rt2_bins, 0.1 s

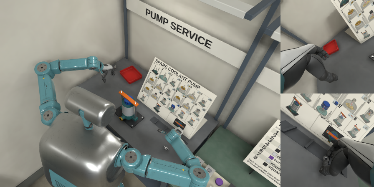R 473 -338 -1, 4 14 -99, 96 -27 0, 11, tips 17 25 106, 18 58 108, 6 43 72. L 581 223 173, 0 0 -100, -99 13 0, 66, tips 15 -6 125, 24 -87 125, 7 -87 125. Base. Camera -255 -453 1240, 58 30 -76, 48 -88 3

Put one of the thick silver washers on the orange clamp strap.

0 128 129 135 128 128 128 255 127 129 128 128 128 128 128 128 127 128 128 128 128 128 128 78 128 128 128 128 128 128 128 128 128 128 128 128
